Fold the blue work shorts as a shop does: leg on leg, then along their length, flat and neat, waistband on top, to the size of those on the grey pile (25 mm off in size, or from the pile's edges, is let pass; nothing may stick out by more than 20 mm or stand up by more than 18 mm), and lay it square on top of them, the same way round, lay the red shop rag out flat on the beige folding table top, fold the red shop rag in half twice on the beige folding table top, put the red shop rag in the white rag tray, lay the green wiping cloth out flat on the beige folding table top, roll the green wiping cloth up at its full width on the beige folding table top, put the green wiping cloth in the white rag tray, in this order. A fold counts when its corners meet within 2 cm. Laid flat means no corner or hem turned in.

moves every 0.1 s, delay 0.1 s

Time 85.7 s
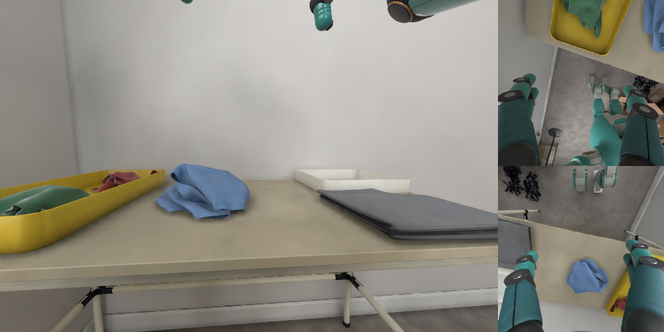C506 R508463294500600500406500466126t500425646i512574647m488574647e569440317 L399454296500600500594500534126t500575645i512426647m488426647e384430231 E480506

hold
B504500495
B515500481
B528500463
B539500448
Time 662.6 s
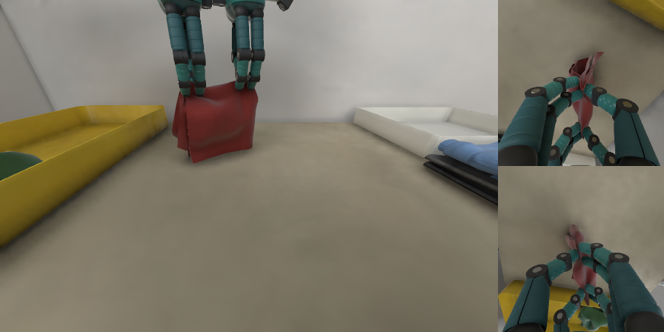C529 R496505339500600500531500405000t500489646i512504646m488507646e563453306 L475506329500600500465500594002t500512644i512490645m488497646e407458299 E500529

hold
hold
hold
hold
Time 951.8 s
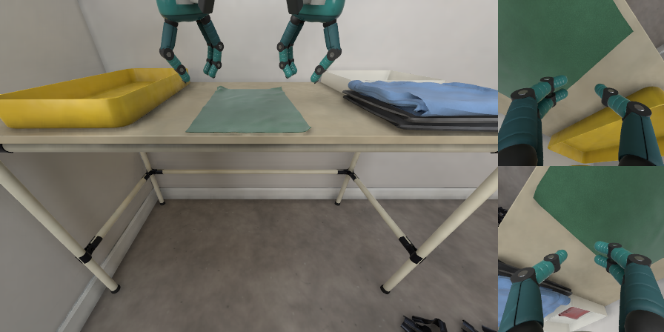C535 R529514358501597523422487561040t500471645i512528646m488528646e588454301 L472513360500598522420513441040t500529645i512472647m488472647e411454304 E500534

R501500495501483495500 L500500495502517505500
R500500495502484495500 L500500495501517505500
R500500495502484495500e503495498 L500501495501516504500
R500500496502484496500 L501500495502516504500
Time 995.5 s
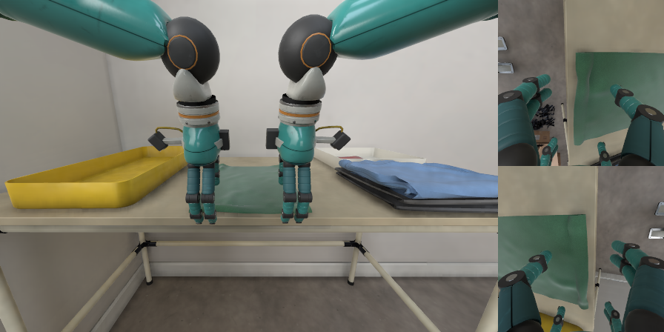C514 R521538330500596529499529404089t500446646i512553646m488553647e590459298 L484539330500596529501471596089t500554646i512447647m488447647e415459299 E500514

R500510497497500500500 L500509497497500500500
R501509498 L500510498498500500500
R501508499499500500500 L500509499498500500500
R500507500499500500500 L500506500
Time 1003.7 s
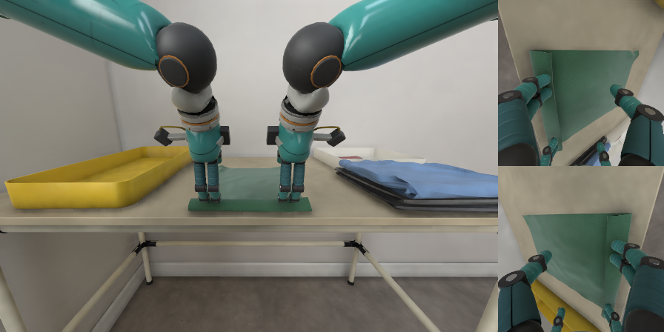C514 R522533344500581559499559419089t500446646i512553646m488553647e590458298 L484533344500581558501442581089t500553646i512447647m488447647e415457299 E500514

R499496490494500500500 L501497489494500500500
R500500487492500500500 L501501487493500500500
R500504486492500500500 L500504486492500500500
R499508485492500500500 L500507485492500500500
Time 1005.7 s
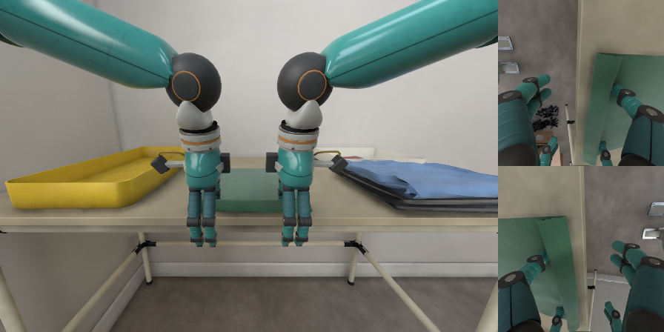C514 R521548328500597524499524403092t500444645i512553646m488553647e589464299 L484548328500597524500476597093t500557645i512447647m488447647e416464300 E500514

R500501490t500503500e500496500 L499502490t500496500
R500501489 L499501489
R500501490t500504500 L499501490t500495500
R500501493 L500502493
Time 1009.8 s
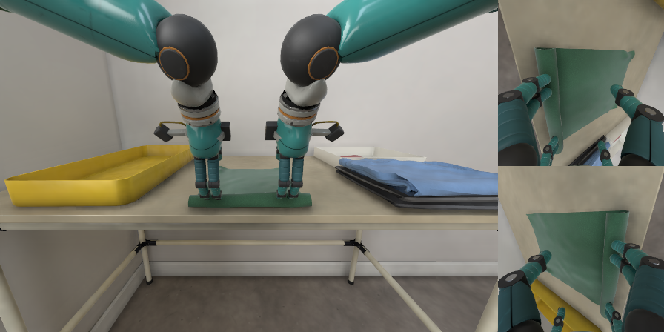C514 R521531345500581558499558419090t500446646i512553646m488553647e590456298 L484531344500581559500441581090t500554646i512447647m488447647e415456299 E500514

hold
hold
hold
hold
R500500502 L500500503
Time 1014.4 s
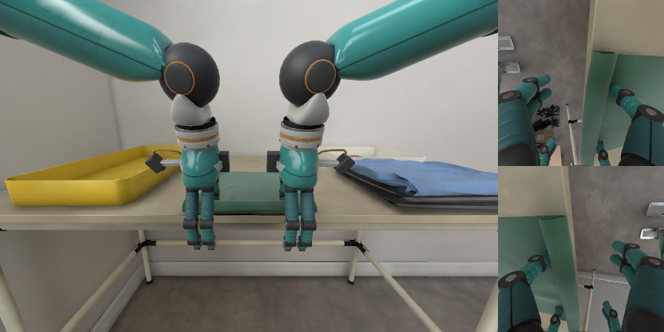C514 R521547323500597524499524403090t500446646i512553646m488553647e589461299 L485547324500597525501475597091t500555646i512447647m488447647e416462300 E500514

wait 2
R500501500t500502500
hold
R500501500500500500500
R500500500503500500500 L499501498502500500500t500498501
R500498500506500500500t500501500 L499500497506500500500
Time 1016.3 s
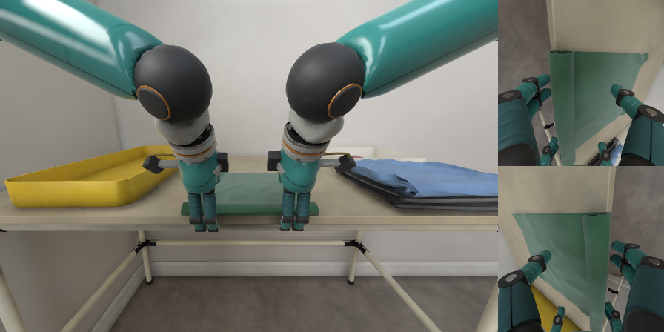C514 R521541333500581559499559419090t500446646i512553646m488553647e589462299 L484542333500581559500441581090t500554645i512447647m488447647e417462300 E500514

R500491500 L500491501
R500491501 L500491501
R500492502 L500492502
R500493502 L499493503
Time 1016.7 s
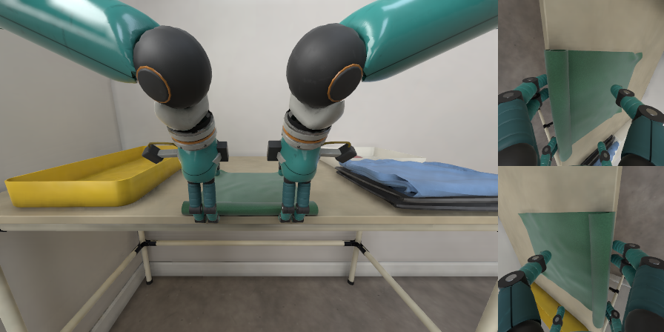C514 R521537334500581559499559419090t500446646i512553646m488553647e589460299 L484537334500581559500441581090t500554645i512447647m488447647e416459300 E500514

R500493504 L500493504
R500492506 L501492505
R500493506 L501493506
R500495506 L500495506
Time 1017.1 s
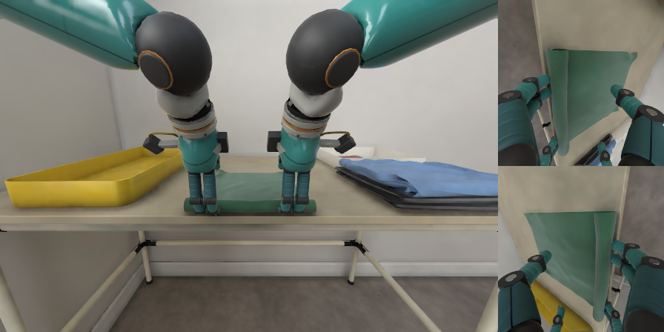C514 R521534335500581559499559419090t500446646i512553646m488553647e590457298 L484534336500581559500441581090t500554645i512447647m488447647e415457299 E500514

R500496507 L499496507
R500496508 L499496508
R501496508 L500497508
R501496508 L500497508
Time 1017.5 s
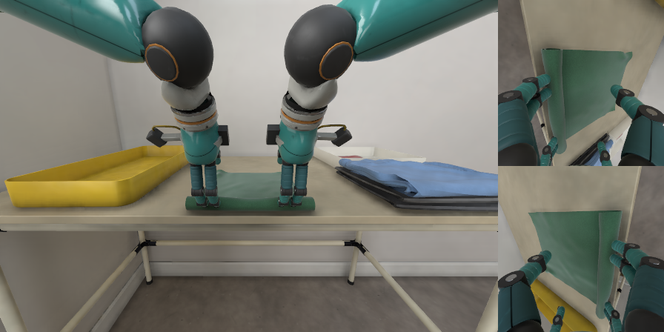C514 R521532338500581559499559419090t500446646i512553646m488553647e590456298 L484532339500581559500441581090t500554645i512447647m488447647e415456299 E500514

R500497509 L500498509
R499498509e498496500 L500498509
R499499509 L500498508
R500498508 L500498508
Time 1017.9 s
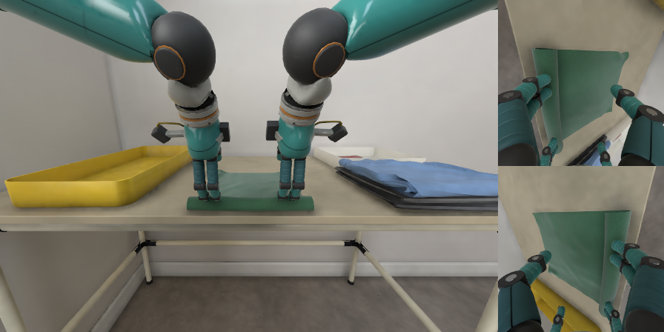C514 R521531342500581559499559419090t500446646i512553646m488553647e590455298 L484531343500581559500441581090t500554645i512447647m488447647e415456299 E500514

R501500508 L500500508
R500498509 L500498508
R500499508 L500498509
R500499508 L500499509
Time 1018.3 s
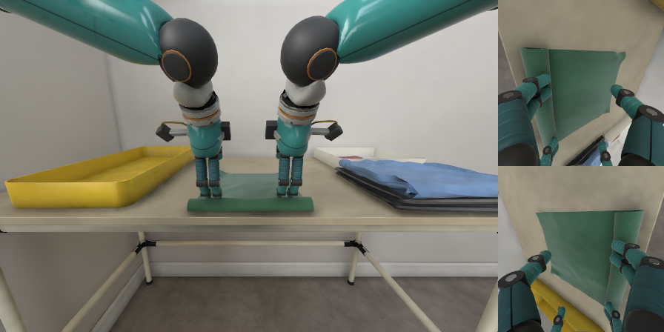C514 R521530346500581559499559419090t500446646i512553646m488553647e589456298 L484531346500581559500441581090t500554645i512447647m488447647e416456299 E500514

R500499507 L500500507
R500499506 L500499505
hold
R500500501
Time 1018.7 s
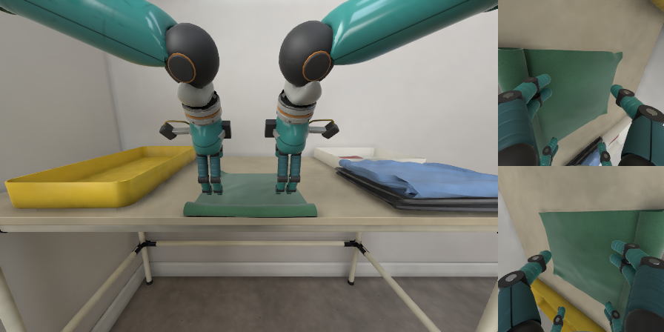C514 R522530349500581559499559419090t500446646i512553646m488553647e589456298 L484530349500581559500441581090t500554645i512447647m488447647e416456299 E500514

hold
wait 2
R500498496499500500500 L500499497499500500500
R500497491497500500500 L500497492497500500500
R500496487496500500500 L501496488496500500500
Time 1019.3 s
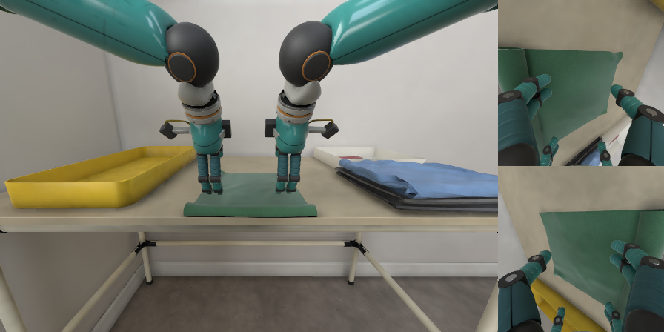C514 R522530349500581558499558419090t500446646i512553646m488553647e589455298 L484530349500581558500442581090t500554645i512447647m488447647e416456299 E500514

R500498485496500500500 L501497485496500500500
R500500484495500500500 L500500484495500500500
R501503483493500500500 L499503484493500500500
R501505484492500500500 L500506484493500500500
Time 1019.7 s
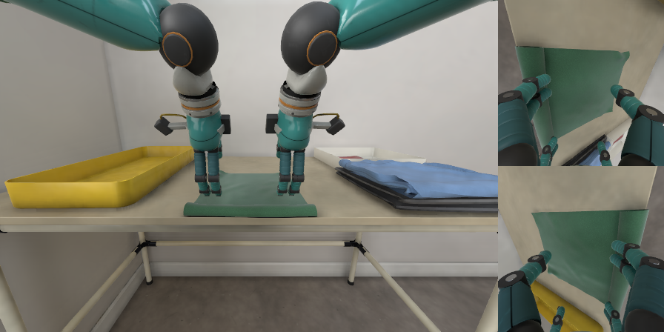C514 R521529342499585553499553415090t500446646i512553646m488553647e590454297 L484529343500585553500447585090t500554645i512447647m488447647e415454298 E500514

R500507484493500500500 L500507484493500500500e501498500
R499508485493500500500e497499501 L500509484492500500500
R499508486493500500500 L499510486493500501500
R499509487493500500500 L500510488494500500500
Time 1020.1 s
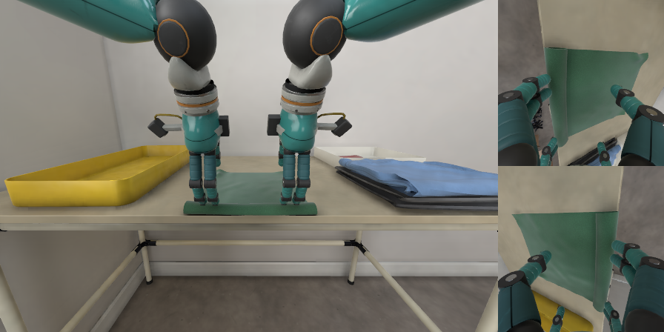C514 R522531335499590543499543410090t500446646i512553646m488553647e591453297 L484532335500590543500457590090t500554645i512447647m488447647e415453298 E500514

R500512488493500500500 L500512488493500500500
R500514489494500500500 L500513489493500500500
R500515489494500500500 L501515490494500500500
R500516490493500500500 L501515492494500500500
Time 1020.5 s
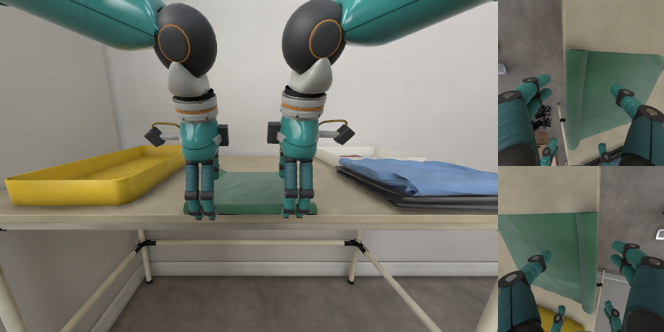C514 R521536329499594534499534406090t500446646i512553646m488553647e590455298 L484537330500594534501466594090t500554645i512447647m488447647e415455299 E500514

R500515493494500500500 L500515494494500500500
R500513496495500500500 L500514496495500500500
R500512498497500500500 L500513497497500500500
R500510499498500500500 L500511497498500500500
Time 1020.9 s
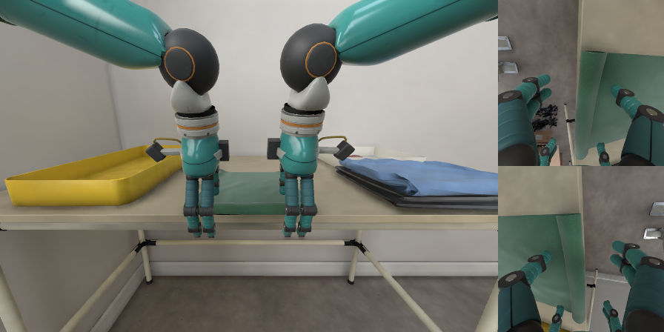C514 R521542326499597526499526403090t500446646i512553646m488553647e590458299 L484543327500597526501474597090t500554645i512447647m488447647e416459300 E500514

R500509499 L500508499498500500500
R500506500499500500500 L500505500
R500503500 L499504500
hold
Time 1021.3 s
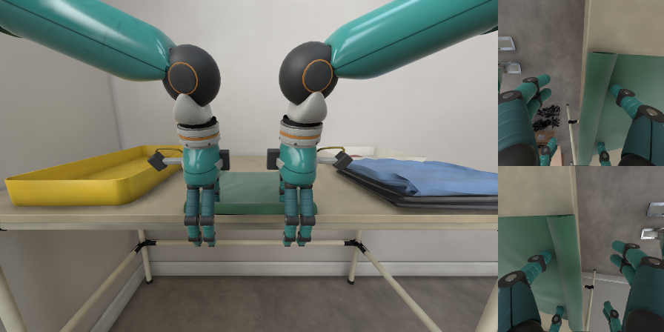C514 R521546326500597523499523403090t500446646i512553646m488553647e589461299 L484547326500597524501476597091t500555645i512447647m488447647e416461300 E500514

R500501500
Lt500499501
Lt500498501
hold
R500501500t500501500 L499503499
R500501499 L499503498
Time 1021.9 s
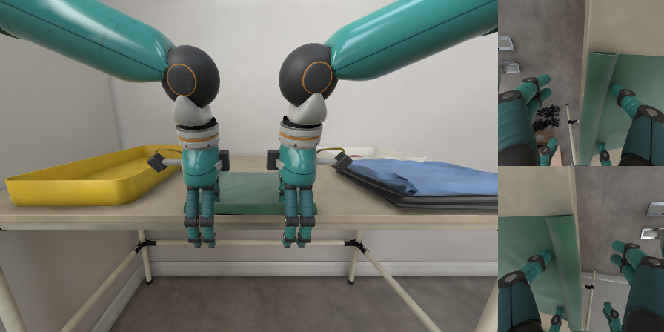C514 R521547326500597524499524403090t500445646i512553646m488553647e589461299 L484547326500597524501476597091t500555645i512447647m488447647e416462300 E500514

R500501497 L500503496t500497501
R500502495 L500503494
R500502495t500502500 L500503494
R500501496 L499503495t500495501
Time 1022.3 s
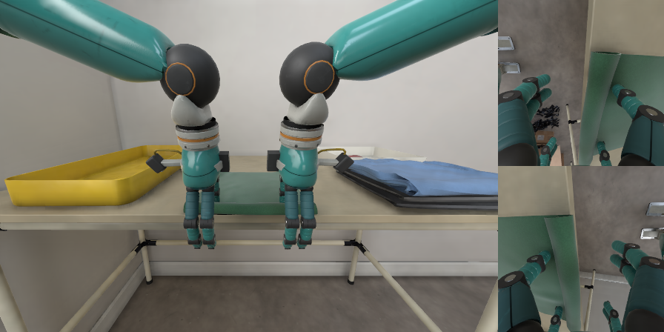C514 R521547324499597524499524403091t500445645i512553646m488553647e589461299 L485547325500597525501475597093t500557646i512447647m488447647e416462300 E500514

Rt500503500 L499503496t500494501
R500501499 Lt500493501
Rt500503500 Lt500492500
hold
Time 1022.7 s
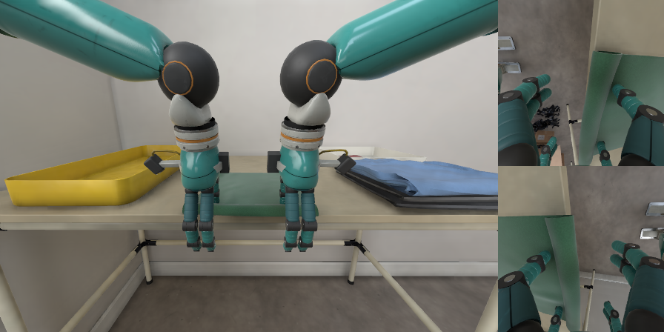C514 R521547323499597524499524403090t500445645i512553646m488553647e589461299 L485547324500597525501475597093t500557646i512447647m488447647e416462300 E500514

R500501500500500500500 L499503499499500500500t500492500
R500500499503500500500 L499502498502500500500e501497500
R500499497506500500500t500502501 L499500496505500500500
R500496499509500500500 L500497497508500501500
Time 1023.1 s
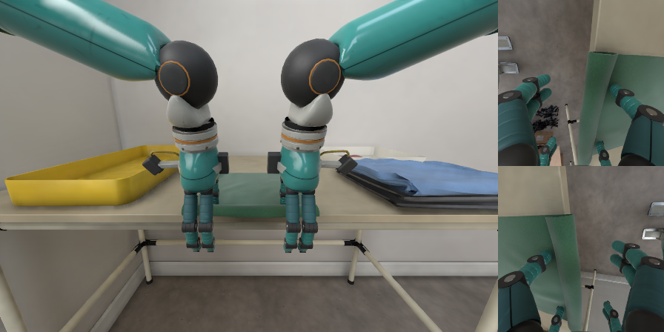C514 R521547323499596527499527404089t500447645i512553646m488553647e589461299 L484547323500596528501472596088t500552645i512447647m488447647e416461300 E500514

R500494502512500500500t500499500 L500495500511500500500
R499494507513500500500 L501494506513500500500t500503500
R499494512512500500500 L500494512512500500500t500505500
R500495514511500500500t500499500 L500494514511500500500
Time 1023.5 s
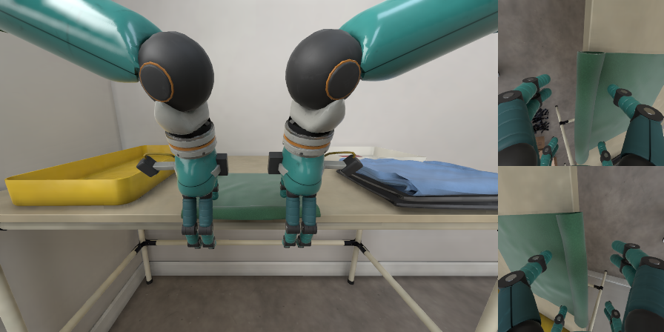C514 R521544325499590544499544410089t500447645i512553646m488553647e589461299 L485544325500590544501456590086t500550646i512447647m488447647e416460300 E500514

R500497514510500500500e496499501 L500496514510500500500
R500498512508500500500 L500497512508500500500
R500497511507500500500 L500497511507500500500
R500497508505500500500 L500497508505500500500
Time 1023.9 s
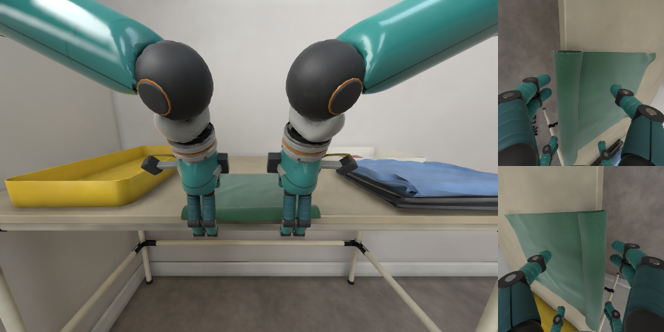C514 R521543331500583556499556417090t500446645i512553646m488553647e588461300 L484543331500583556501444583090t500554646i512447647m488447647e417461301 E500514

R500495506503500500500 L500496506
R501494504 L499494504501500500500
R501493502 L499492502
R500492501 L500492501
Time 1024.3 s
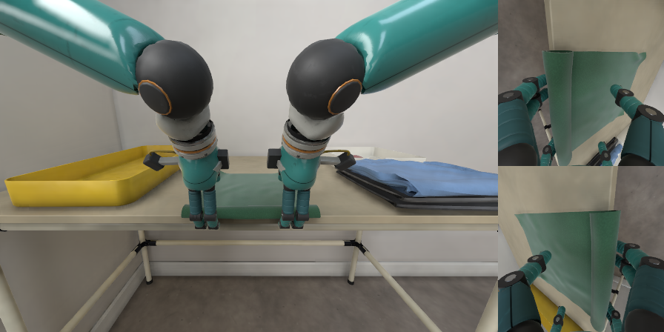C514 R521540334500581559499559419090t500446645i512553646m488553647e588461299 L484541334500581559501441581090t500554646i512447647m488447647e417461300 E500514

R499492501 L500492501
R499492501 L500492501
R500492502 L500492501
R500492503 L500493503
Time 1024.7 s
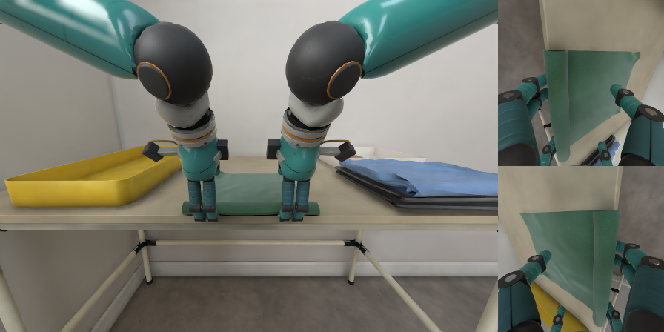C514 R521537334500581559499559419090t500446645i512553646m488553647e589458299 L484537334500581559501441581090t500554646i512447647m488447647e416458300 E500514

R500493504 L500494504
R500495504 L500495504
R500496503 L500496503
L500498502
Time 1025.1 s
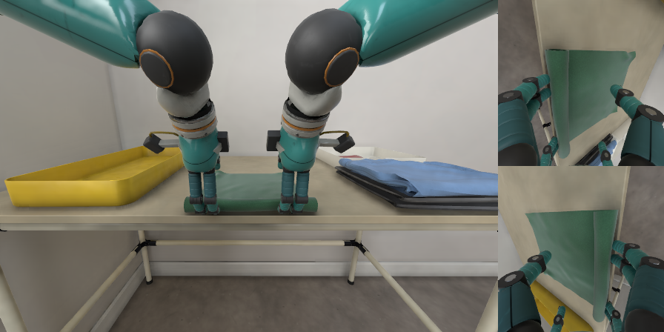C514 R521534336500581559499559419090t500446645i512553646m488553647e589456298 L484534336500581559501441581090t500554646i512447647m488447647e416457299 E500514

R500499501
hold
hold
R500500502 L500500502
R500500504 L500499504
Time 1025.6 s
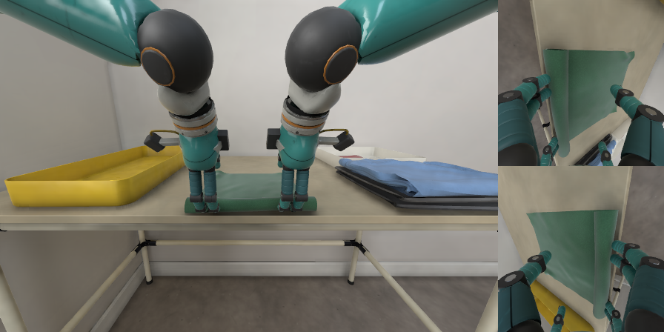C514 R521534336500581559499559419090t500446645i512553646m488553647e589456298 L484534336500581559501441581090t500554646i512447647m488447647e416456299 E500514

R500499505 L500499505
R500498506 L500498506
R500497506 L500497506
R500497506 L500496506
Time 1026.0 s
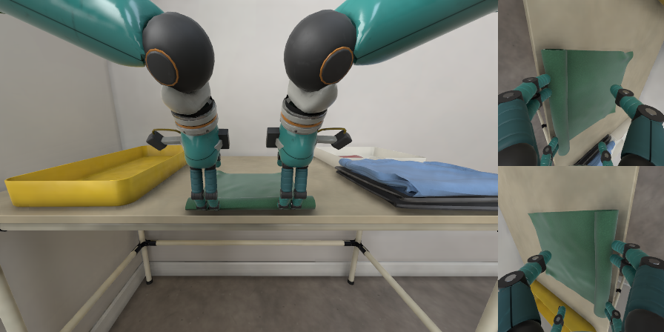C514 R521533338500581559499559419090t500446645i512553646m488553647e589456298 L484533338500581559501441581090t500554646i512447647m488447647e416456299 E500514

R500498506 L500497506
R500498506 L500498506
R500498506 L500498507
R501497506 L500497507
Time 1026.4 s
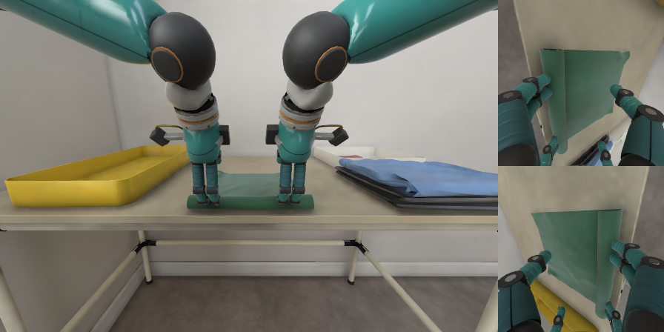C514 R521532341500581559499559419090t500446645i512553646m488553647e589455298 L484532341500581559501441581090t500554646i512447647m488447647e416455299 E500514

R501498506 L501498505
R500499504 L501499503
R499500502 L500500502
hold
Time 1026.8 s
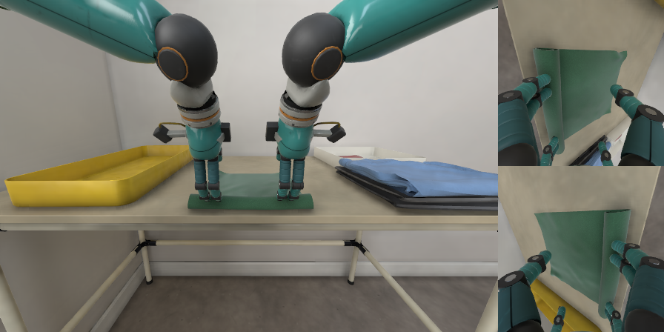C514 R521531343500581559499559419090t500446645i512553646m488553647e589455298 L484531343500581559501441581090t500554646i512447647m488447647e416455299 E500514

R500500500
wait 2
R500500502 L500500502
R500500503 L500500504
R500500505 L500499505
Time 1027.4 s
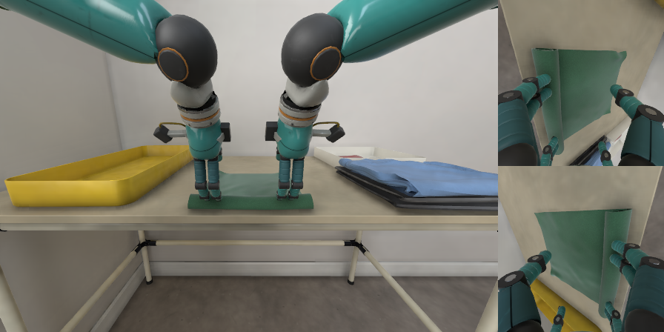C514 R521531344500581559499559419090t500446645i512553646m488553647e589455298 L484531344500581559501441581090t500554646i512447647m488447647e416455299 E500514

R501499506 L500499505
R501499507 L500499507
R500499507 L500499507
R500499507 L500500507
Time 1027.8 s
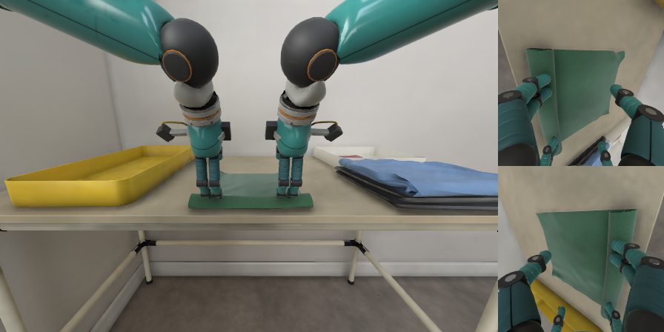C514 R522531346500581559499559419090t500446645i512553646m488553647e589455298 L484531346500581559501441581090t500554646i512447647m488447647e416455299 E500514

R500499506 L500500507
R500499506 L500500507
R500499506 L501500506
R500500505 L500500506
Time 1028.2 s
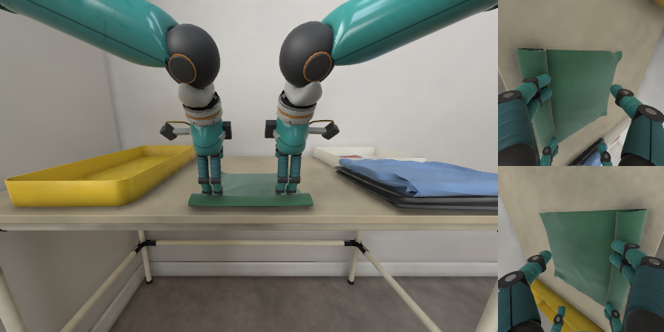C514 R522530349500581559499559419090t500446645i512553646m488553647e589455298 L484531349500581559501441581090t500554646i512447647m488447647e416456299 E500514

R500500504 L500500505
hold
R499500501
hold
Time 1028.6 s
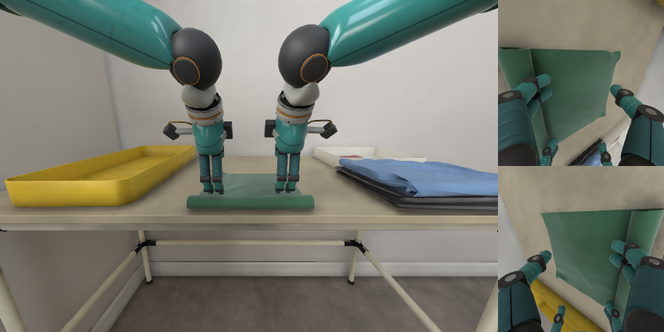C514 R522530351500581559499559419090t500446645i512553646m488553647e589455298 L485531351500581559501441581090t500554646i512447647m488447647e417456300 E500514

R500500500
L500499500
R500497498 L500496499
R500494496 L499494497e499493498
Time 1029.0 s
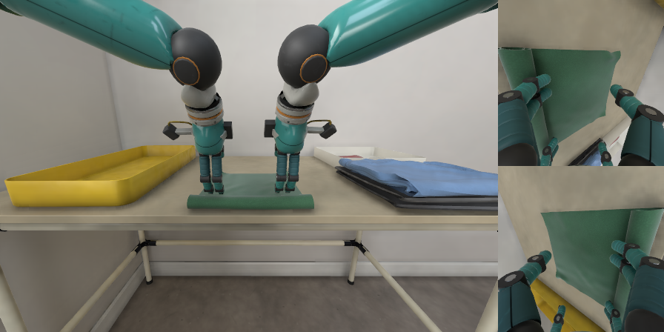C514 R521530351500581559499559419090t500446645i512553646m488553647e588455299 L485531351500581559501441581090t500554646i512447647m488447647e417456300 E500514

R500494493 L499495493
R500496491 L500497490
R501500489 L500500488
R500498488 L500498487
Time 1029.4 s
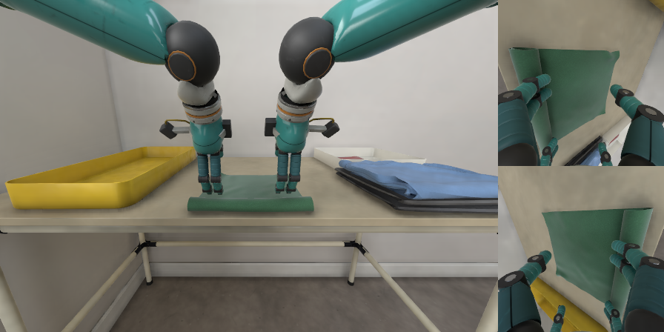C514 R521529348500581559499559419090t500446645i512553646m488553647e589455298 L484530348500581559501441581090t500554646i512447647m488447647e416455299 E500514

R500500486 L500500486
R500501486 L500501486
R500503486 L500503486
R500505487 L499505487
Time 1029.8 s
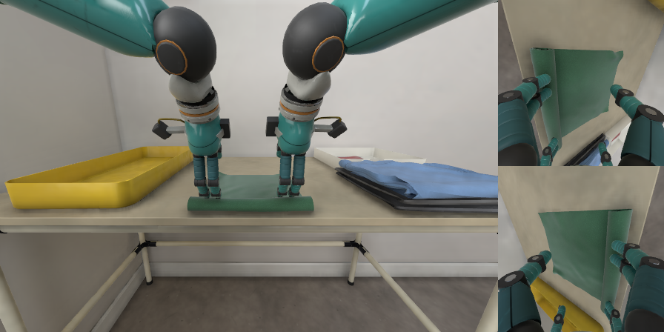C514 R521529342500581559499559419090t500446645i512553646m488553647e590454297 L484530342500581559501441581090t500554646i512447647m488447647e415454298 E500514

R500509488 L499508488
R500512490 L500511490
R500513496 L500513495
R500512501 L500512500
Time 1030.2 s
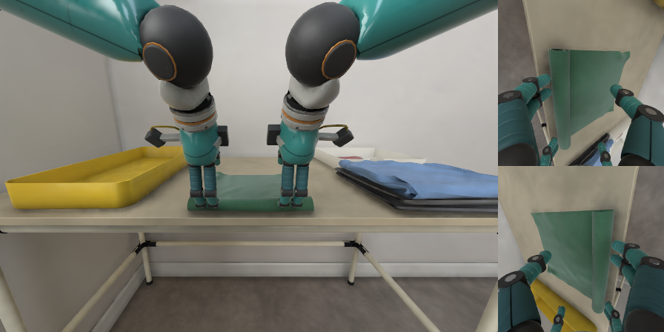C514 R521533337499581559499559419090t500446645i512553646m488553647e590456298 L484533337500581559501441581090t500554646i512447647m488447647e415456299 E500514

R500508505 L501507504
R500503507 L501503506
R500500507 L501500508
R500498507 L500499508
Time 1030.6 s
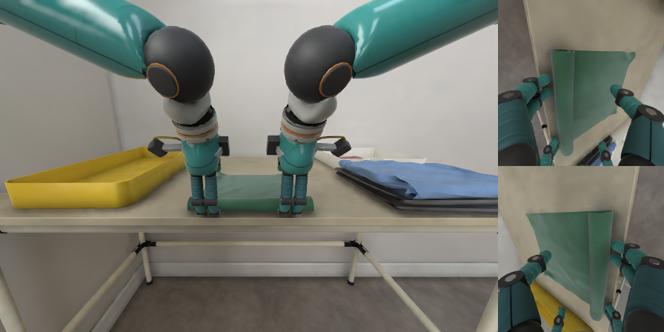C514 R522536338500581559499559419090t500446645i512553646m488553647e589459298 L484537338500581559501441581090t500554646i512447647m488447647e416459299 E500514

R500496507 L500497507
R500495507e497494500 L500495507
R500496506 L500495506e502494500
R500497506 L500496506
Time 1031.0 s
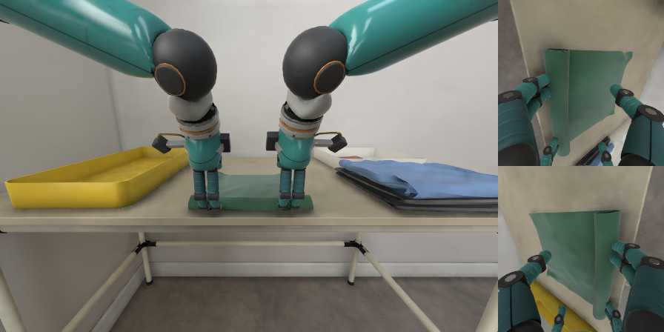C514 R521535341500581559499559419090t500446645i512553646m488553647e589457298 L484535341500581559501441581090t500554646i512447647m488447647e416458299 E500514

R500496507 L500495507
R500496508 L500497508
R500498508 L500499508
R500498507 L500499508
